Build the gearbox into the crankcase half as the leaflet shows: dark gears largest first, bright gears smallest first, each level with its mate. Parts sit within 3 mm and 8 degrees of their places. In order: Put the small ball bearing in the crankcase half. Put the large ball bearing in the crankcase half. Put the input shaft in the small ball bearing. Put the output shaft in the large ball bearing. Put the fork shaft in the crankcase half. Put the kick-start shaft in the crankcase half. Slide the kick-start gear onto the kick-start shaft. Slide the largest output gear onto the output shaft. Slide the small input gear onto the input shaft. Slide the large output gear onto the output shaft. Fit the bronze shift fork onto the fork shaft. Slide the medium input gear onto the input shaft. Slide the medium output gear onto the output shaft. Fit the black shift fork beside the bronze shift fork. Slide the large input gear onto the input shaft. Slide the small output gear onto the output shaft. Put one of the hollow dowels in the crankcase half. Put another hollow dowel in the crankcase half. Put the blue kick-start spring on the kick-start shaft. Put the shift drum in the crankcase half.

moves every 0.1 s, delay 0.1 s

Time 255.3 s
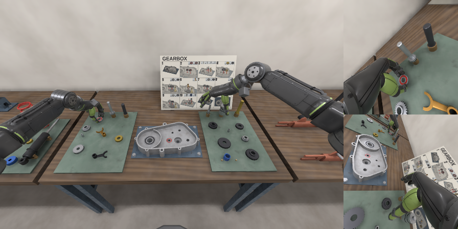C543 R550606369500600500413500549096t515488623i521606624m504606625r487607622l472604602e607564294 L403632381500600497492497400027t515475624i524433626m507433625r490459559l479460553e388577284 E500543

L500493498t501492499i500506499
L501492498t500494499m500502500
L501489498t500495499i500504499m500503500
L501486495t500495499i500503499m500504500l500499500
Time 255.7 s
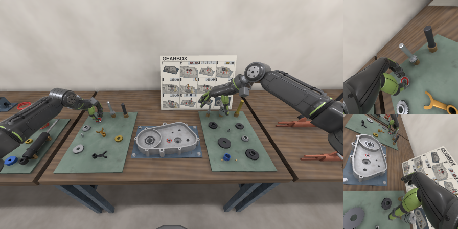C543 R550606369500600500413500549096t515488623i521606624m504606625r487607622l472604602e607564294 L403630381500600497492497400015t516467623i523439625m506435624r490458558l479460553e387576283 E500543

L501485493t499500501i500503500m500503501r500502508l500501507
L501489495i500502501m500503501
Lt499500502i500502501m500503501
Lt500498500i500504500m500504500
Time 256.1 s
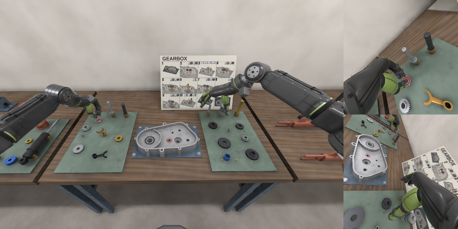C543 R550606369500600500413500549096t515488623i521606624m504606625r487607622l472604602e607564294 L403625379500600497492497400010t515465624i523442625m506439625r491460565l479461558e386574282 E500543

Lt500496500i500505500m500505500
Lt500495500i500505500m500505500
Li500504500m500505500
Lt500496500m500505500
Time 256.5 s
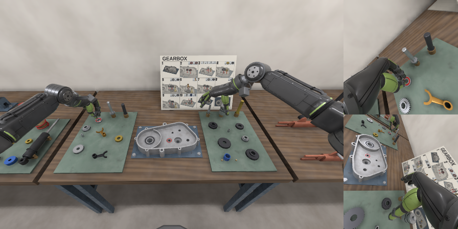C543 R550606369500600500413500549096t515488623i521606624m504606625r487607622l472604602e607564294 L403625379500600497492497400001t515462624i524447625m507445625r490460566l479461560e386574282 E500543

Lt500498499m500501499
Lt501493498i499504499m499503499r500500499l500500499
Lt501489496i499506498m499505498r500500497l501500497
Lt501489496m499505498
